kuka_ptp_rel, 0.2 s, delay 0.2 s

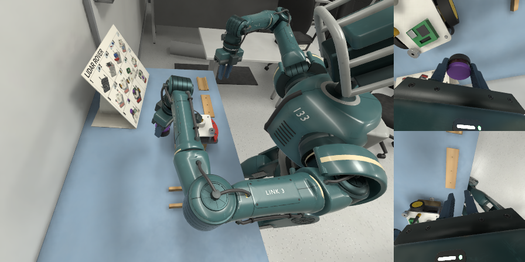R joints 143 71 -125 129 -68 93 107, 323 -288 200, 0 0 -100, -81 -59 0, 24. L joints 95 24 -86 95 83 -86 49, 507 43 154, 25 -9 -96, 37 93 0, 50. Torso joints 375. Base. Camera 382 477 675, 1 -66 -75, -98 -15 12

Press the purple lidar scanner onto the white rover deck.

L: PTP_REL {A1 1.07, A2 -3.68, A3 1.18, A4 4.13, A5 0.93, A6 -2.06, A7 7.74}
L: GRIP(40.1)
